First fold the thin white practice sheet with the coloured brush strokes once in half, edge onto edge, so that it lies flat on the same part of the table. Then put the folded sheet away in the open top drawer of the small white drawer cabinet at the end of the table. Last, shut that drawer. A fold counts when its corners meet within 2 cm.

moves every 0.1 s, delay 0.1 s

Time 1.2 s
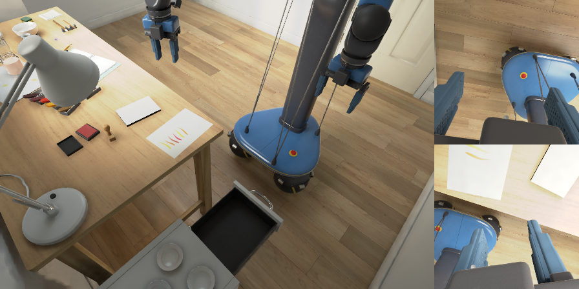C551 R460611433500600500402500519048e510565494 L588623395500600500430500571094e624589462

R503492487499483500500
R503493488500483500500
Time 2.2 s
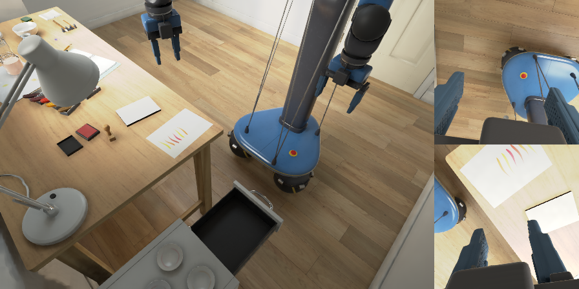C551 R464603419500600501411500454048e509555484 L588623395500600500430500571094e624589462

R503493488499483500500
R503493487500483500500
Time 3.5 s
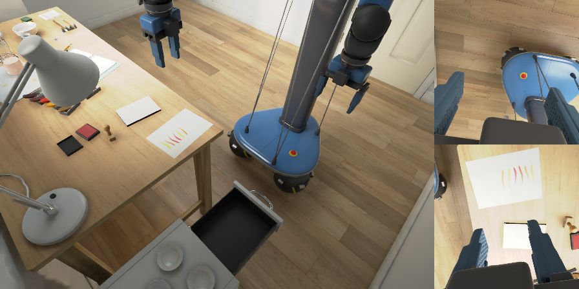C551 R466599410500600500438500422048e508548477 L588624395500600500430500571094e624590462

R500514500e500517500 L501514501e500516500
R500518500e500520500 L500518500e500519500
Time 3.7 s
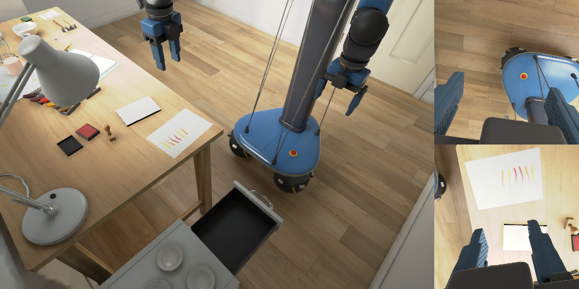C551 R466602411500600500438500422048e508552477 L588627396500600500430500571094e624594462

R500523500e500522501 L500523500e500521500
R500527500e501522501 L500527500e501521501
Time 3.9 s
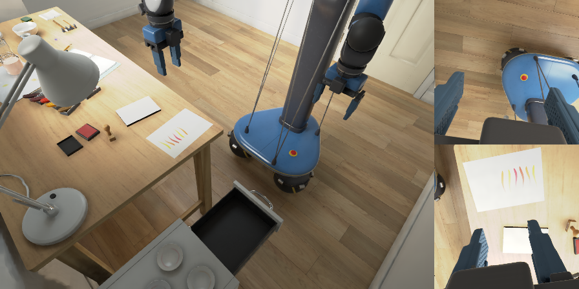C551 R466608411500600500438500422048e508557477 L588633396500600500430500571094e624598462

R500525500e501521501 L500525500e501520501
R501521500e500521500 L500521500e500520500
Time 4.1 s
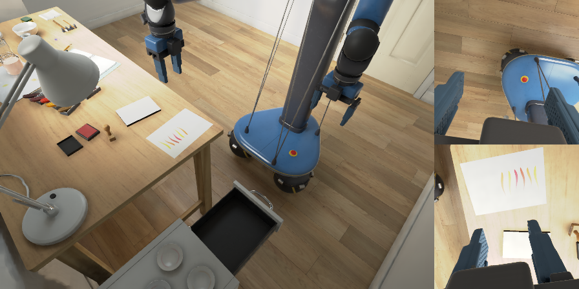C551 R465614410500600500438500422048e508561477 L588639396500600500430500571094e624603463

R501519500e500521500 L500519500e500520500
R500518500e500521500 L500518500e500520500
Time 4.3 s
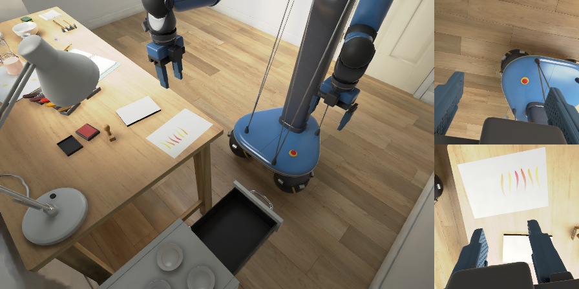C551 R466618410500600500438500422048e509566477 L588643396500600500430500571094e624608463

R500519500e500521500 L500519500e500520500
R500520500e500521501 L500520500e500520500
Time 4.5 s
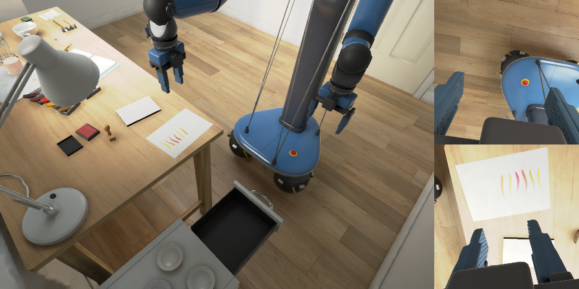C551 R466622410500600500438500422048e509571477 L588647395500600500430500571094e624612463

R500521500e500521501 L500521500e500520500
R500519500e500521500 L500519500e500520500
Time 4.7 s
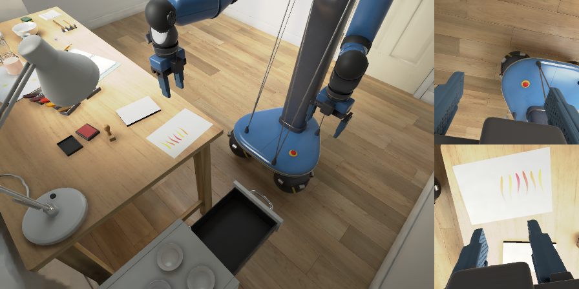C551 R466627410500600500438500422048e509575477 L588652395500600500430500571094e624617463

R500519500e500521500 L500519500e500520500
R500520500e500521500 L500520500e500520500
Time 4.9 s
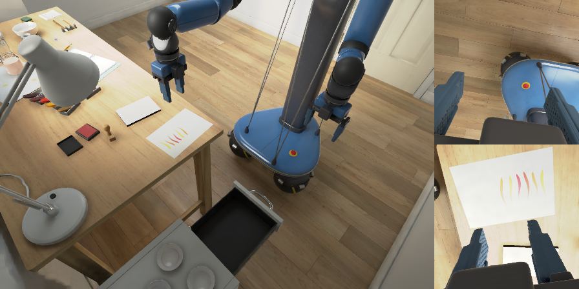C551 R466632410500600500438500422048e509580477 L588657395500600500430500571094e624622463

R500520501e500521501 L500520500e500520500
R500519501e500521501 L500519500e500520500
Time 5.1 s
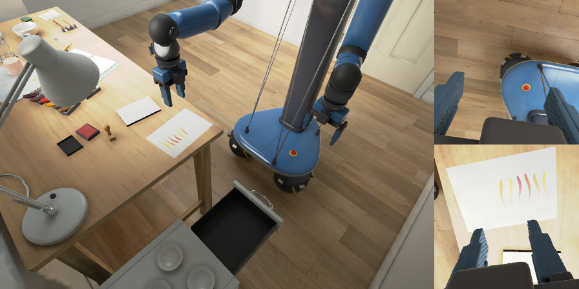C551 R466636410500600500438500422048e509585477 L588661395500600500430500571094e624626463

R500520500e500521500 L500520500e500520500
R500520500e500521500 L500520501e500521500
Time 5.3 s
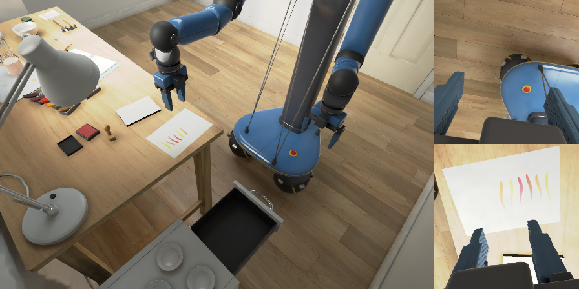C551 R466641411500600500438500422048e509589478 L588666395500600500430500571094e624631462

R500520500e500521500 L500520501e500521500
R500520500e500521500 L500520500e500521500
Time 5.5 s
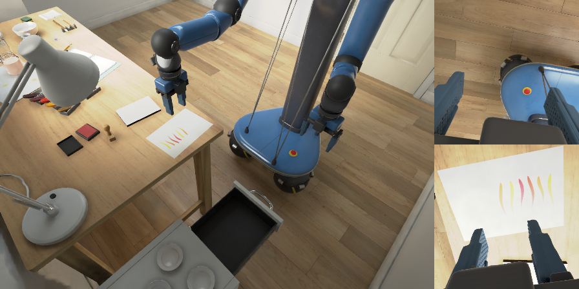C551 R466646411500600500438500422048e508594477 L588670396500600500430500571094e624635463

R500519500e500521500 L500520500e500521500
R500516500e500521500 L500517500e499521499
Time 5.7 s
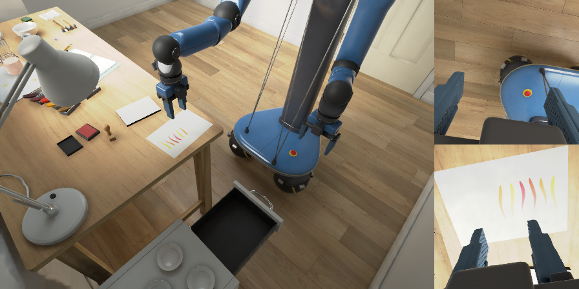C551 R466650411500600500438500422048e508599477 L588675395500600500430500571094e624640462

R500512500e500517500 L500512500e499517499
R500507500e500510500 L501507500e500509499
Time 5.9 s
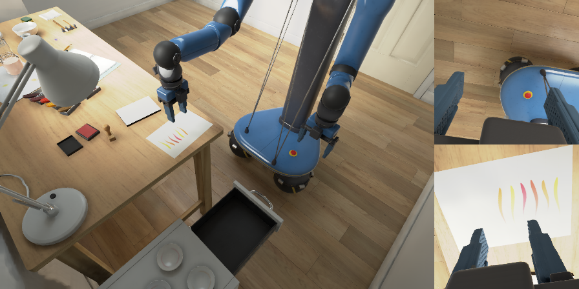C551 R466653411500600500438500422048e508603477 L588678395500600500430500571094e624644462

hold
hold
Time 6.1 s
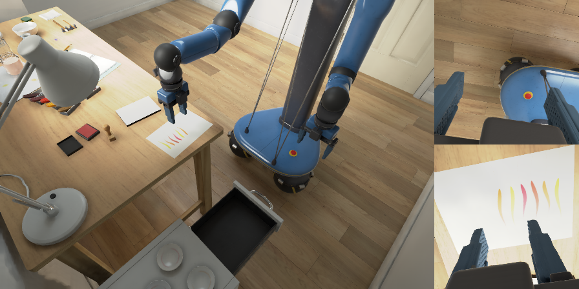C551 R465653410500600500438500422048e508603477 L588679395500600500429500571094e624645462

hold
hold
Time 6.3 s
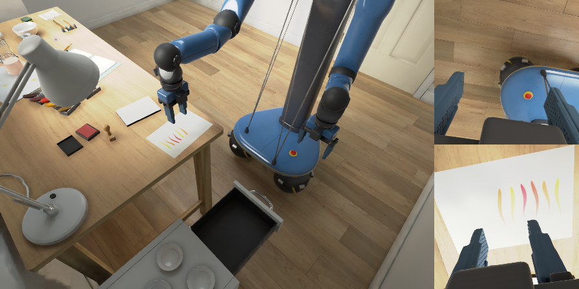C551 R466653411500600500438500422048e508603477 L588679395500600500429500571094e624645462

R501509500
R501518500
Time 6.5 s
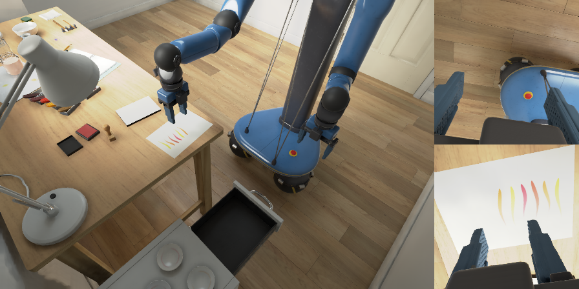C551 R466655410500600500438500422048e508603477 L588679395500600500430500571094e624645462

R501526499
R501532499
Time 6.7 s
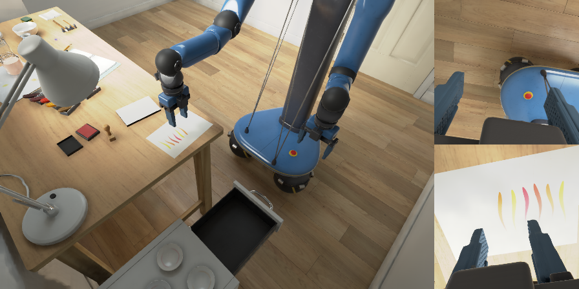C551 R466661410500600500438500422048e509604477 L588679395500600500430500571094e624645462

R501529500
R501521500
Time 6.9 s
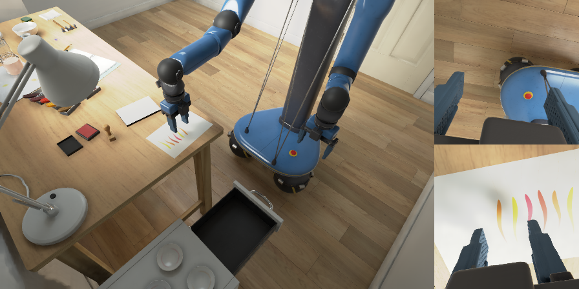C551 R466668410500600501438501422048e509603477 L588679395500600500430500571094e624645462

R501512499
R500506500
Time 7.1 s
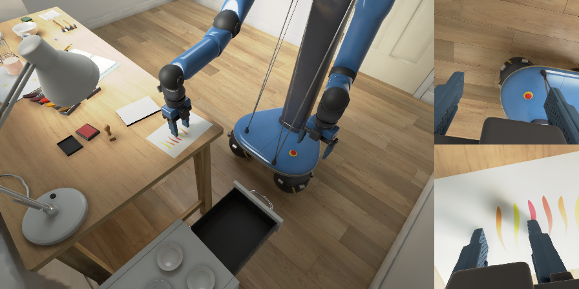C551 R466671410500600500438501422048e509603477 L588679395500600500430500571094e624645462

R500503500
hold
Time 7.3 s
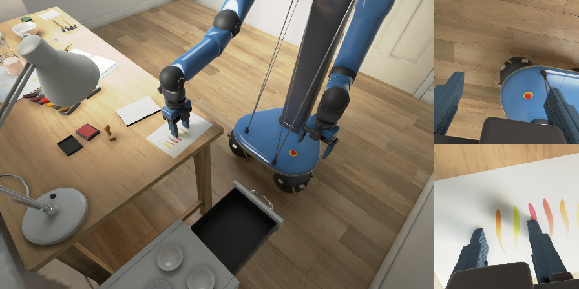C551 R466671410500600500438500422048e509603477 L588679395500600500430500571094e624645462

hold
L499500500
R500503501
hold
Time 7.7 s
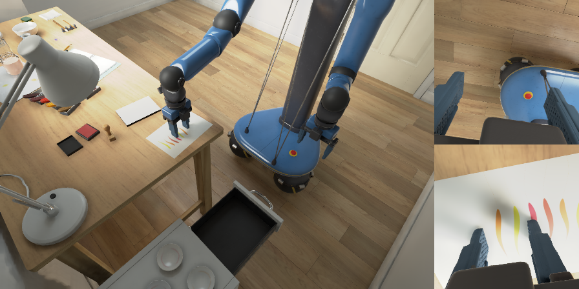C551 R466671410500600500438500422048e509603477 L588679396500600500430500571094e624645462

hold
R500503501500500500490
R500503501500500500490
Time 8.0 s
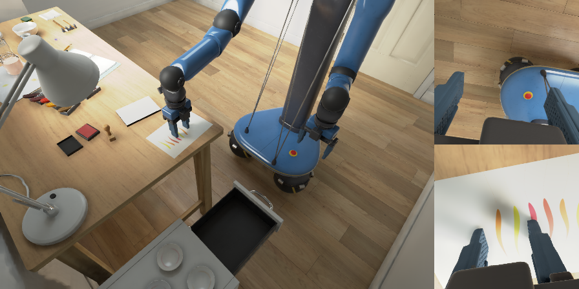C551 R466671410500600500438500422048e509603477 L588679396500600500429500571094e624645462

R500503500500500500490
hold
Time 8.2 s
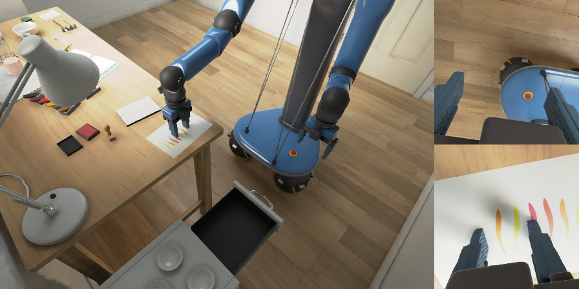C551 R466671410500600500438500422048e509603477 L588679396500600500430500571094e624645462

hold
R500503501500500500490
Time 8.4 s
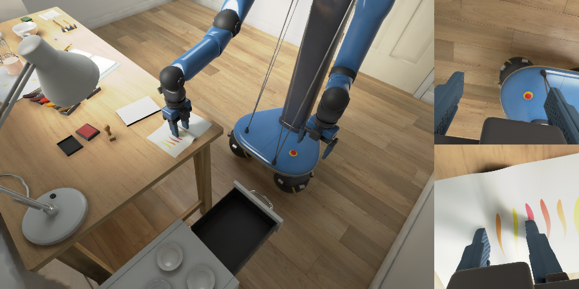C551 R466671410500600500438500422038e509603477 L588679396500600500430500571094e624645462

R500503501500500500490
R500503501500500500490
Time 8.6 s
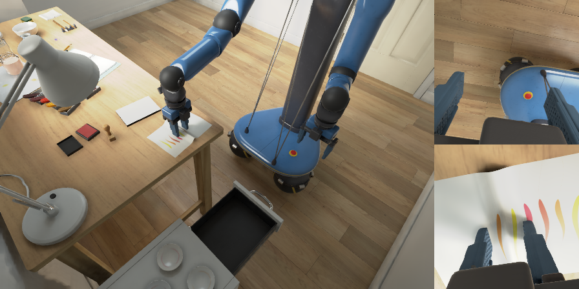C551 R466671410500600500438500422038e509603477 L588679396500600500430500571094e624645462

R500503501500500500490
R500503501500500500490
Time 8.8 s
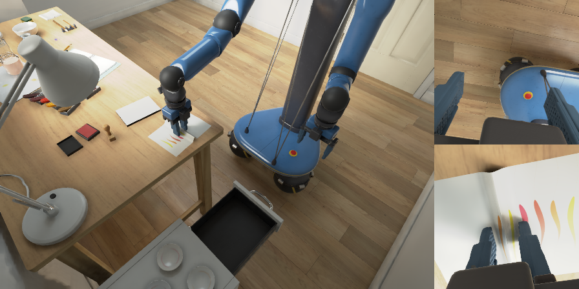C551 R466671410500600500438500422028e509603477 L588679396500600500430500571094e624645462

R500503500500500500490
R500503500500500500490
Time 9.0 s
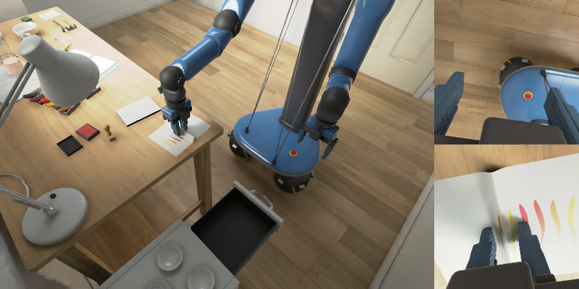C551 R466671410500600500438500422019e509603477 L588679396500600500430500571094e624645462

R500503501500500500491
R500503501500500500492
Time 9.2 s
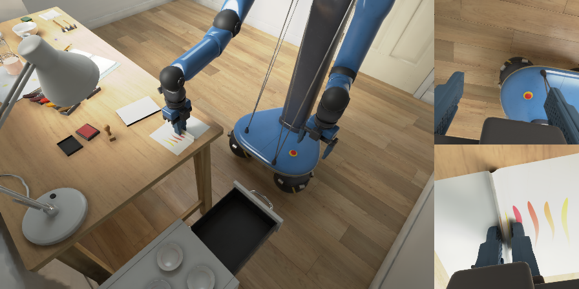C551 R466671410500600500438500422010e509603477 L588679396500600500430500571094e624645462

R500503501500500500495
hold
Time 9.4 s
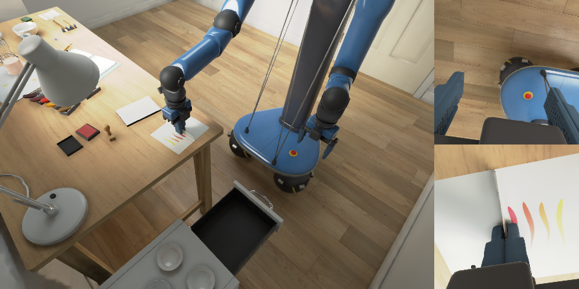C551 R466671410500600500438500422002e509603477 L588679396500600500430500571094e624645462

hold
hold
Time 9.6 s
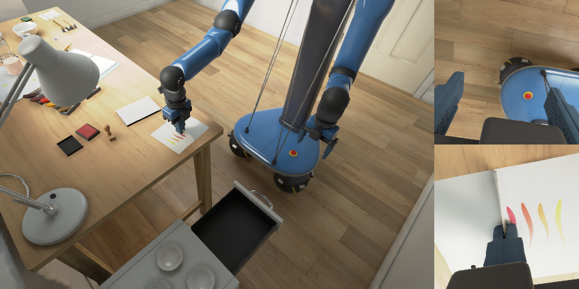C551 R466671410500600500438500422002e509603477 L588679396500600500430500571094e624645462

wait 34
R500499500498500502500
R500493500495500504500
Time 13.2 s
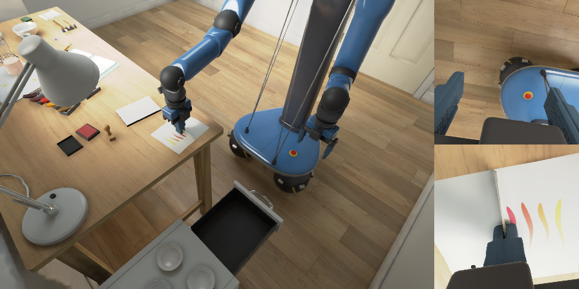C551 R466671410499600498438498422002e510605478 L588679395500600500430500571094e624645462

R500484501491500507500
R501478502488500510500
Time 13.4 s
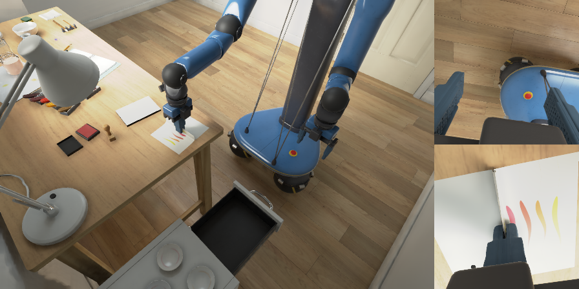C551 R466668410494599492438490422002e512612482 L588679395500600500430500571094e624645462

R501476502486500511500
R500476501486500511500
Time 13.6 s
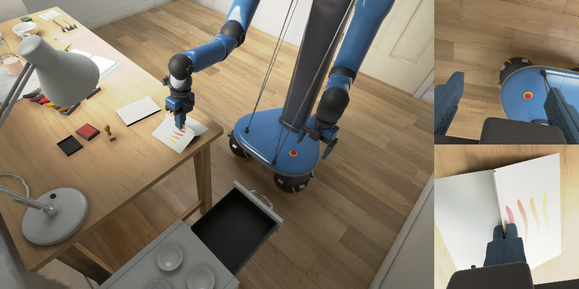C551 R466662410485597481440476424002e516620488 L588679395500600500430500571094e624645462

R499479499486500511500
R498483496486500511500
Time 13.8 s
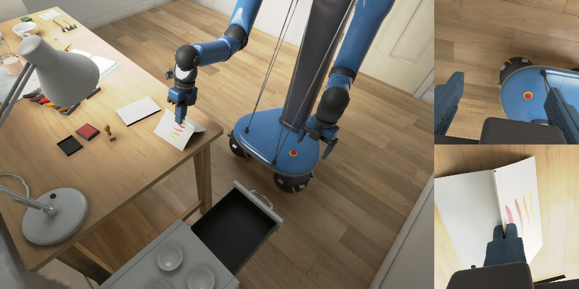C551 R466657410477593471442463427002e520625493 L588679396500600500430500571094e624645462

R496487495486500511500
R495490494486500512500
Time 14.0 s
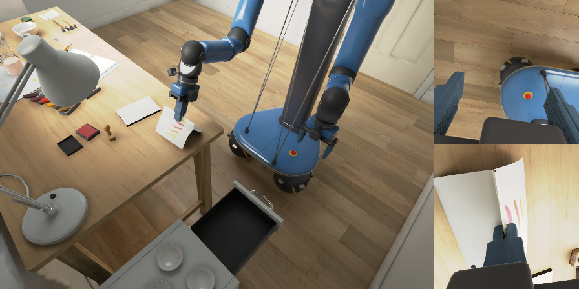C551 R465654409470587461446451432002e523628497 L588679395500600500430500571094e624645462

R495491493486501512500
R495490493486500511500
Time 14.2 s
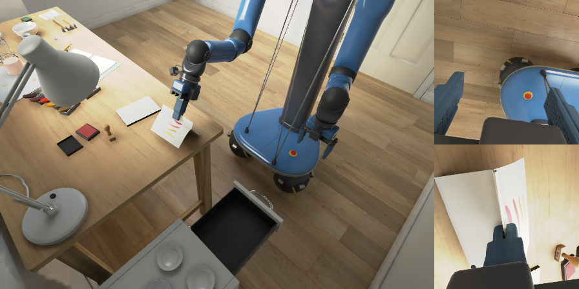C551 R464653408462579452451439438002e525632501 L588679395500600500430500571094e624645462

R495490494486500511500
R496493496486500511500
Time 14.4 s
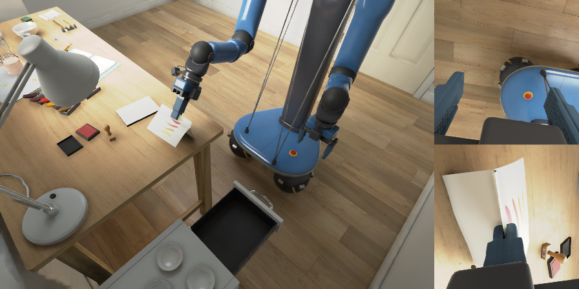C551 R463650406456570444456429445002e528634504 L588679395500600500430500571094e624645462

R500502501489500509500
R505514506492500506500
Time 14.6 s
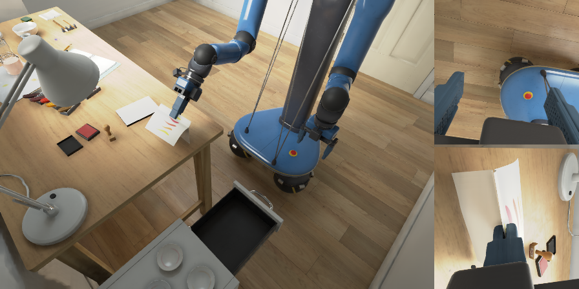C551 R463650406451562438462421452002e530637509 L588679395500600500430500571094e624645462

R511526514498500501500
R516534521505500496500
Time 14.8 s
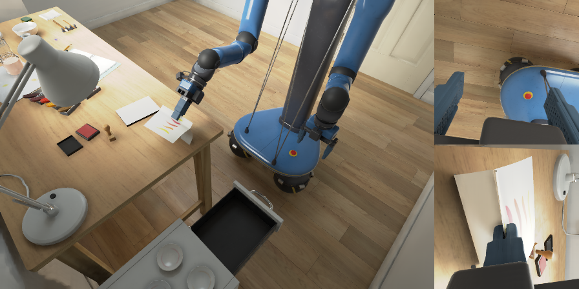C551 R465656409450560437463420453002e533639514 L588679395500600500430500571094e624645462

R517531521510500493500
R516524519513500490500
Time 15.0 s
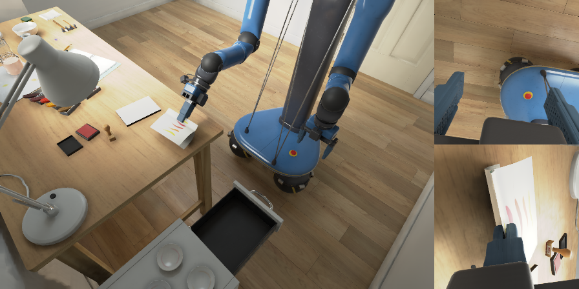C551 R469663414453567442459425448002e535640516 L588679396500600500430500571094e624645462

R512516515514500489500
R509511511514500488500
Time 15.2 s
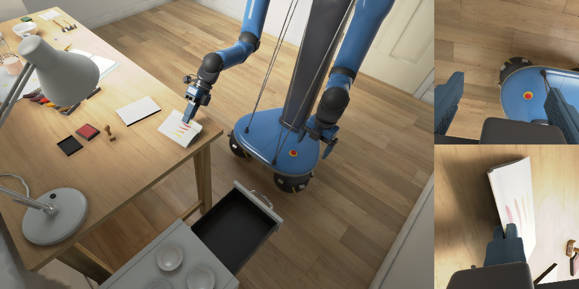C551 R472667417459576449453435441002e534640515 L588679395500600500430500571094e624645462

R506508507514500488500
R504505505515500488500
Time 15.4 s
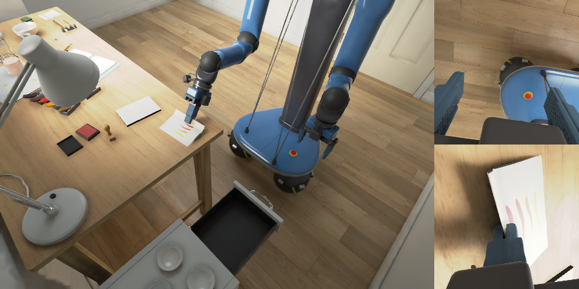C551 R473669419467584458447446434002e532638511 L588679395500600500430500571094e624645462

R502503503515500489500
R502502502514500489500
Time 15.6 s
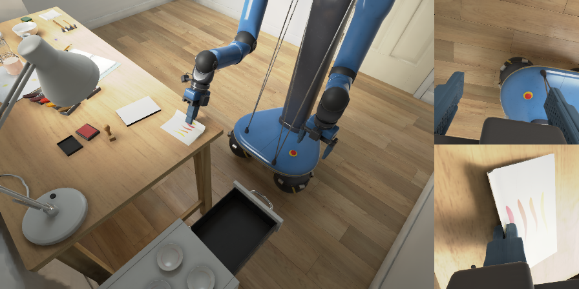C551 R474670420474591468443459429002e528635506 L588679395500600500430500571094e624645462

R502501503514500488500
R502501503514500489500
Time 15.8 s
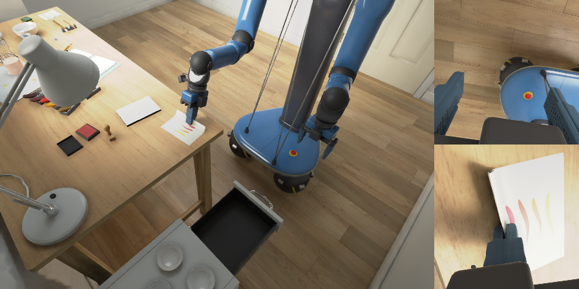C551 R474670420483596478440472425002e525631500 L588679395500600500430500571094e624645462

R502502502514500489500
R502502502513500489500
